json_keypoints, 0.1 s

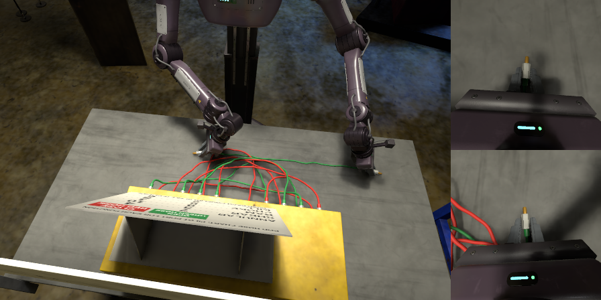R 443 -94 16, 11 -56 -82, -98 -19 0, 17. L 434 565 16, 10 56 -82, 99 -17 0, 16. Base. Camera 1021 102 956, -54 -9 -84, -15 99 -1
{"right": {"points": [429.8, -27.2, 114.3, 460.9, -90.7, 15.5, 424.4, -97.7, 15.6]}, "left": {"points": [422.4, 497.2, 114.3, 451.7, 561.5, 15.6, 415.9, 567.5, 15.5]}, "base": [0.0, 0.0, 0.000]}

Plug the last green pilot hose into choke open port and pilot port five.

{"right": {"points": [429.1, -27.8, 111.0, 452.3, -92.4, 12.0, 432.4, -96.3, 12.0]}, "left": {"points": [423.2, 497.5, 111.2, 445.0, 562.8, 12.4, 425.2, 566.1, 12.3]}, "base": [0.1, 0.0, 0.000]}
